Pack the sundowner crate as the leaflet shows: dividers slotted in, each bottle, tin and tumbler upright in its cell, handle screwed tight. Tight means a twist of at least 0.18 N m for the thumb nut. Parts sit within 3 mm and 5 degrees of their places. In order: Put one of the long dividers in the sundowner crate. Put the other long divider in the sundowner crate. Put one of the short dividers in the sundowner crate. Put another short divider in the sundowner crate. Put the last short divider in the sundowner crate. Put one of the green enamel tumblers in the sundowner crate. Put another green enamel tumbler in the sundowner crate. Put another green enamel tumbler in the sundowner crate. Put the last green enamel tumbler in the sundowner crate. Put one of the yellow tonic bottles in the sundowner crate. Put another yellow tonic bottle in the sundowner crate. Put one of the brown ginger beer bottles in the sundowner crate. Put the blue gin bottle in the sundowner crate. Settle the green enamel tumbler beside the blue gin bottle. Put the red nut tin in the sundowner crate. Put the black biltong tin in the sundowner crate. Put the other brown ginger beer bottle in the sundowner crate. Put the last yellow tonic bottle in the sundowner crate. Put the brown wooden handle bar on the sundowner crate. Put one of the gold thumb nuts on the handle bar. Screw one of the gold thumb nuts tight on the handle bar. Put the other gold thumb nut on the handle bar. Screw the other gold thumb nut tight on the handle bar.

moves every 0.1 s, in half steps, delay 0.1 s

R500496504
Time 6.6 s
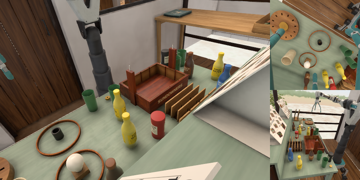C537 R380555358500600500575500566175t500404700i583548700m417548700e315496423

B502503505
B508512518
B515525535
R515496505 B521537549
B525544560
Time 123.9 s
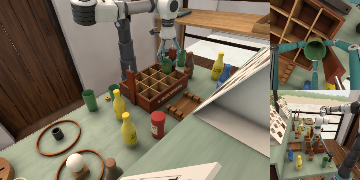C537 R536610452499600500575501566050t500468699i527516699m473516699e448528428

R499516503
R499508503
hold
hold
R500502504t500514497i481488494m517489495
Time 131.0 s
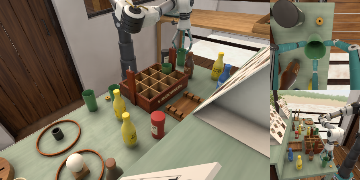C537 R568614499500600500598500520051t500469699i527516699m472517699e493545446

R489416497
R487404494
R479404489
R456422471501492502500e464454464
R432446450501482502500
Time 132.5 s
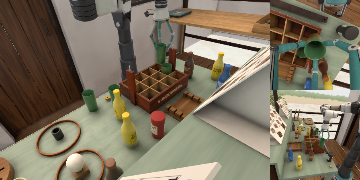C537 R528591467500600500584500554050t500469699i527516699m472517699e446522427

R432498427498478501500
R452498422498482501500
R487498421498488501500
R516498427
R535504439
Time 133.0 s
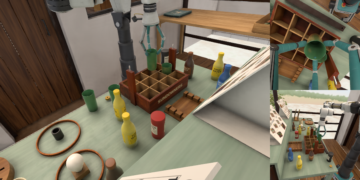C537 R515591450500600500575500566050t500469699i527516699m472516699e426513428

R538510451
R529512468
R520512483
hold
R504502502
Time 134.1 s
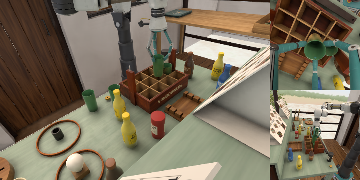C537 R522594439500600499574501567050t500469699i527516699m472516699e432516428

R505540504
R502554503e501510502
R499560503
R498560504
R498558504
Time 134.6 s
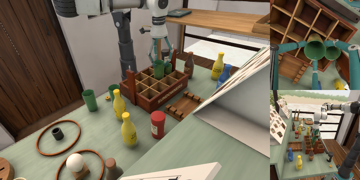C537 R523604439500600499575501567050t500469699i527516699m472516699e433518428

R498546504
R497530502t500518496i478488493m524482491
R497516502i482491494m523479491
R498506501m522477491
hold
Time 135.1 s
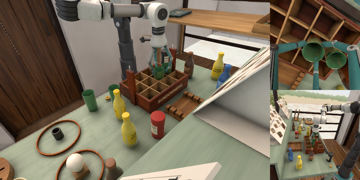C537 R523613440500600499574501567049t500468699i522514698m473520699e434522428

Ri484491495m522477491
hold
hold
R497498507i486491496m522476491
hold
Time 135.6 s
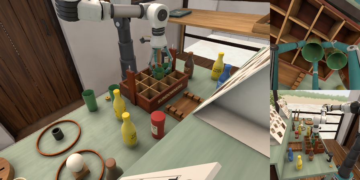C537 R523614439500600499574501567049t500467699i521514698m471518699e434522428

R497500507
R497502507t499520495i488493496
R499504506
R500504504
R499502503t499521495i490493497m523477491
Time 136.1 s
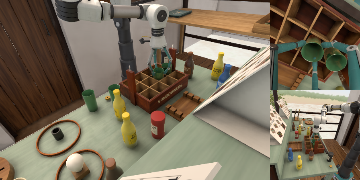C537 R522615440500600499574501567049t500466699i521513698m470517699e433522429

hold
R499500503502500499500
Rt499521495i491494497m522476490
hold
Rt499516497i494495498m518484494
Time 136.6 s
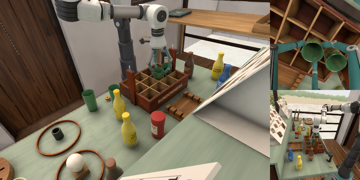C537 R522615440500600500575500567049t500466699i521513698m471517699e433522429

Rt500505499i498498500m506494499
Rt500499500i500501500m499500500
Rt500499500i500501500m498500500
Rt500499500i501501500m498500500
R499500503t500498500i502501500m498500500
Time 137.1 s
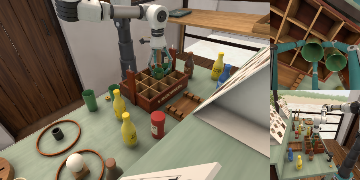C537 R522615440500600500575500567053t500464699i523514698m469518699e433522429

Rt500494500i507503500m495502500
Rt500492500i512506500m494504500
Rt500495500i511506501m496503500
Rt500499500
hold
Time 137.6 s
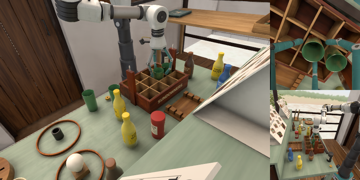C537 R522616440500600500574500567072t500457699i535521699m463521699e433522429

Ri501500500
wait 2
R498480501
R498460501
R497432502
R493416504500502500500
R478420502500510500500
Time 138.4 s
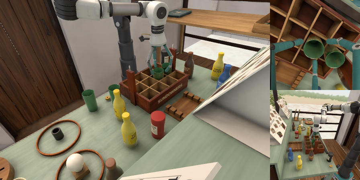C537 R522610440500600500575500567072t500457699i536521699m463521699e432520428

R460436499498522501500i501500500
R439458496500532500500
R423476493501540502500
R417486490501544502500
R418490492501544502500t500499500i501501500m499501500
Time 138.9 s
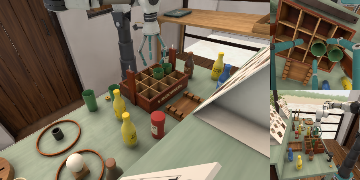C537 R515598439501600499583500556072t500457699i537521699m463521699e422511430

R419488494500544500500
R416486497500544500500e420442535
R415486496500546500500
R416488493500546500500t500499500
R420490484500546500500
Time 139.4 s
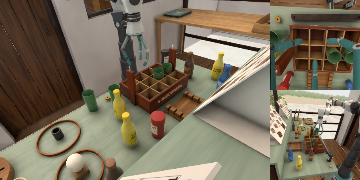C537 R494596437500600500598500521074t500456699i538522699m462522699e405499436

R422496473501544502500
R421504452501542502500e448458541
R420512432500538500500
R423518413500534500500
R429526403500532500500
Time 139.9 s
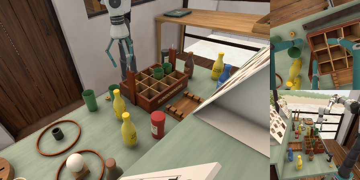C537 R476596428500600500599500488075t500456699i538522699m462522699e393488445

R440540410500528500500
R455556427498522501500
R471570457498514501500
R487574482
R499566498
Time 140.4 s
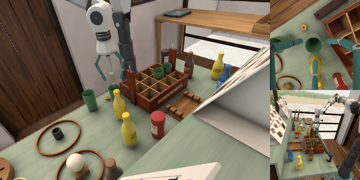C537 R464604411500600501595500470075t500456699i538522699m462522699e392487446

R501552506
R503530505
hold
hold
R500498504
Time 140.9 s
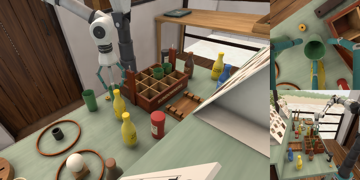C537 R464617410500600500595500468075t500456699i538522699m462522699e396490443

hold
Rt500502500i499499500m501499500
Rt500504500i494497500m505497500
Rt500502500i498499500m502499500
R499498503t500505500i496498500m504498500
Rt500505500i496498500m504498500
hold
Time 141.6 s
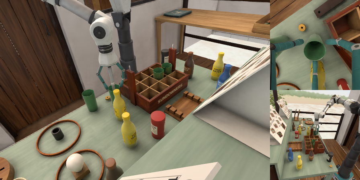C537 R464617410500600500595500468068t500459699i534520699m465520699e396490443

Rt500505500i496498500m504498500
Rt500505500i496497500m504498500
Rt500505500i496497500m504497500
Rt500505500i496497500m499500500
Rt500504499i494497499m506496499
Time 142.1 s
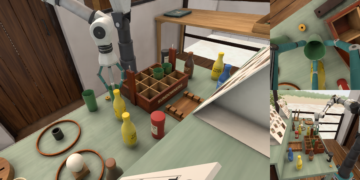C537 R464617410500600500595500468054t500467699i529516700m470518700e396490443

Rt500513497i484491495m518490495
Rt500520494i474485491m529483491
R499496503t500522494i472484490m530483490
Rt500521494
hold
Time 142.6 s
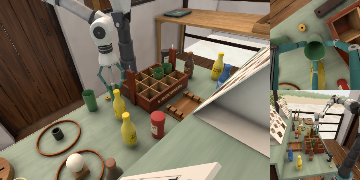C537 R464617410500600500595500468050t500470699i527516699m471517699e396490443

Rt500520495m529482490
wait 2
R500482504
R500464504
R497438507e477484519
R494420509
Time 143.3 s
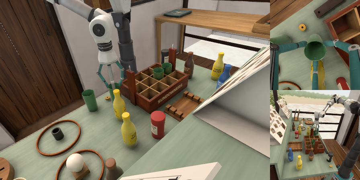C537 R464613410500600500595500468050t500470698i527516699m471518699e395489443

R493410507
R495410510i472485491
R509416523
R527426537
R551448556
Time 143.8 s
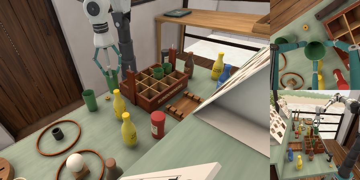C537 R464595413500600500595500468050t500470698i526516699m471517699e389483449

R571470569
R590488569
R599496559
R598504529
R591510498
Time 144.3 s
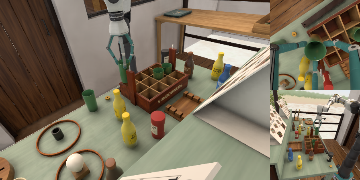C537 R481590425500600500595500468050t500470698i526516699m471517699e394488444

R570514469
R552514454
R533510451
R521506461499500498500t500519495i472486490m530483490
R510502478
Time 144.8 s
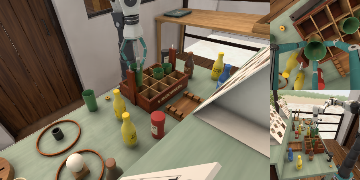C537 R494594418500600500595501468050t500470698i526516699m471517699e406498436

hold
hold
hold
R499500503
R500504500
R502512499
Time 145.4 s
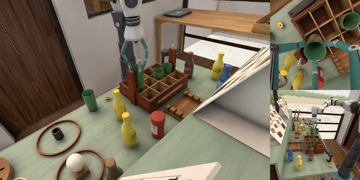C537 R495594415500600500595500468050t500470698i526516699m471518699e407500435

R502518499
R500522500
R499524503
R499528503
R500536504
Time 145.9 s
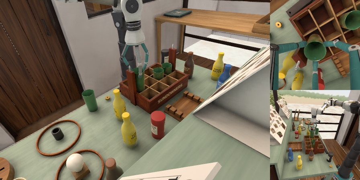C537 R495599415500600500595500468050t500470698i526516699m471518699e409501434

R499542503
R499546503
R499546503
R500544504
R500536504
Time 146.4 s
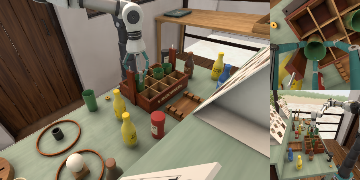C537 R495609415500600500595500468050t500470698i526516699m471518699e411504433

R499528503
R499516503
R499508503
R499502506
hold
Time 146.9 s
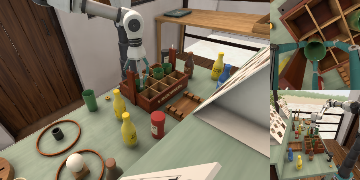C537 R495615415500600500595500468050t500470698i526516699m471518699e412506433

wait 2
R499502503t500510498i486493497m516491496
Rt500501500i500500501m500500501
Rt500499500i501500500m499500500
Rt500499500i501501500m499501500
Rt500498500i501501500m499500500
Rt500498500i502501500m498501500
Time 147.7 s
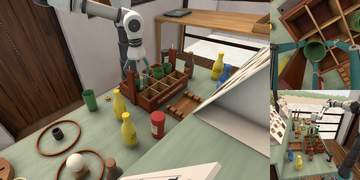C537 R495615415500600500595500468054t500468699i527517699m469519700e412506433

Rt500492500i507504500m494503500
Ri507503500m495502500
Rt500495501m497501500
Rt500498501
Ri501500500
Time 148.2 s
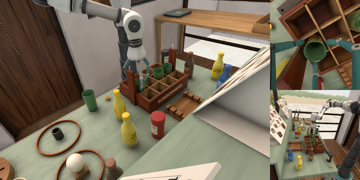C537 R495615415500600500595500468069t500459700i535521699m464521700e412506433

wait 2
R499478503
R499454503
R501422502
R502400503
R497390507
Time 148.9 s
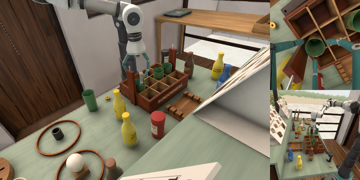C537 R495609415500600500595500468070t500459700i535521699m464521700e411504433

R487388510
R465392519e453462527
R440402525500498500500t500499500i501501500m499500500
R411432519501486502500
R392462503501474502500t500498500i502501500m498501500e418440562
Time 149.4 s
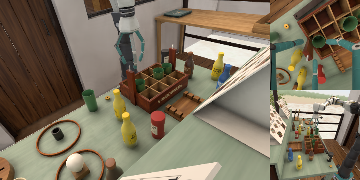C537 R489584417501600499595499469070t500458700i536521699m464521700e402495438

R381490486501466502500
R378506477500462500500t500498500i502501500m499500500
R376520473500462500500
R376530470500462500500
R382540469500468500500
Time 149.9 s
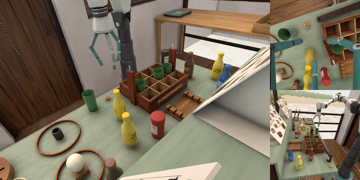C537 R465583414500600500600500492075t500456700i538522699m462522700e385482453

R390550467501472502500e474484535
R396560465499476503500
R404568465498478501500
R418576470498482501500
R438580479498486501500
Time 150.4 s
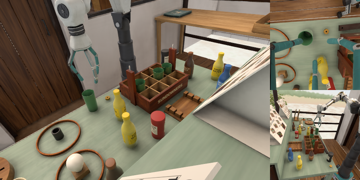C537 R439597406500600500599500515075t500456700i538522699m462522700e380478460

R464582487
R484578493
R494566499e519532470
R498550501
R499530503
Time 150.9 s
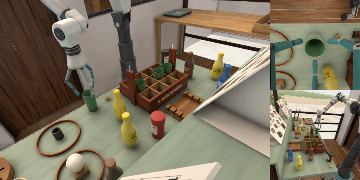C537 R432614403500600500598500520075t500456700i538522699m462522700e383481456

hold
hold
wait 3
R503496501
hold
hold
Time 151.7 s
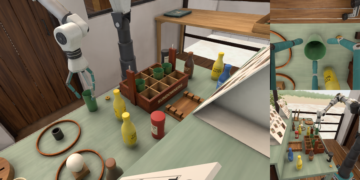C537 R432617403500600500598500520075t500456700i538522699m462522700e384483454

hold
hold
R500498504t500503500i497498500m504498500
R500498507t500507499i491495499m509495499
Rt500505500i496498500m504498500
Rt500505500i496498500m504498500
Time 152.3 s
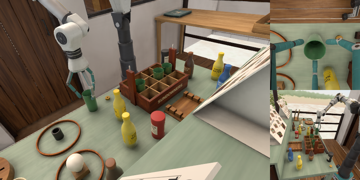C537 R432617403500600500598500520063t500461699i532519699m468519699e384483454

Rt500504501i497498501m504498501
Rt500505500m504497500
Rt500505500i496498500m504497500
Rt500501500i496497500m500500499
Ri496497500
